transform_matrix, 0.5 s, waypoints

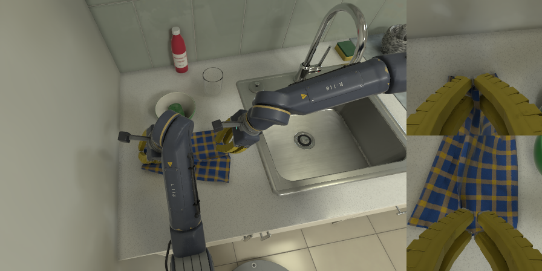R 622 2 76, 24 42 -88, 94 -32 11, 4. L 698 238 76, 38 41 -83, 91 -30 27, 1. Camera 319 165 719, 48 -16 -86, -38 -92 -4
right matrix: 0.238 0.941 0.240 0.622 0.850 -0.321 0.417 0.002 0.470 0.105 -0.877 0.076; gripper: 0.004
left matrix: 0.136 0.914 0.383 0.698 0.858 -0.302 0.415 0.238 0.495 0.272 -0.825 0.076; gripper: 0.001

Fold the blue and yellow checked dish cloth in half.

right matrix: 0.207 0.938 0.276 0.623 0.858 -0.310 0.410 -0.003 0.470 0.152 -0.869 0.106; gripper: 0.000
left matrix: 0.071 0.878 0.472 0.697 0.877 -0.281 0.391 0.233 0.476 0.386 -0.790 0.105; gripper: 0.004
